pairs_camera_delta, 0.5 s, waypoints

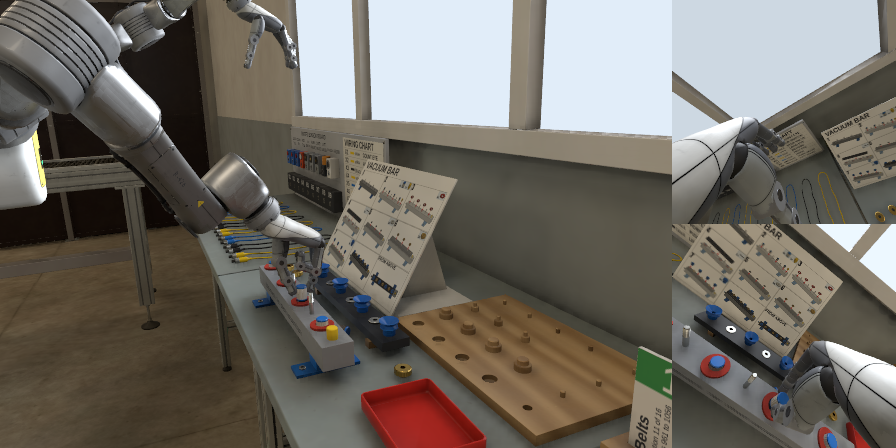R -63 113 921, 5 97 25, 93 -13 34, 7, tips 16 34 134, 17 65 135, 7 49 68, -12 46 60. L -163 -406 1278, 5 97 24, -84 17 -51, 104, tips 9 10 133, 25 -112 135, 6 -113 135, -11 -113 131. Camera 415, -5 -97 -24

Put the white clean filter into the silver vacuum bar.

R: position x=+0 y=+3 z=+2 grip=-7 thumb thumb_x=+1 thumb_y=+11 thumb_z=-4 index index_x=+2 index_y=-11 index_z=-4 middle middle_x=+0 middle_y=-1 middle_z=+1 ring ring_x=+0 ring_y=+0 ring_z=+0 | L: position x=+0 y=+0 z=+0
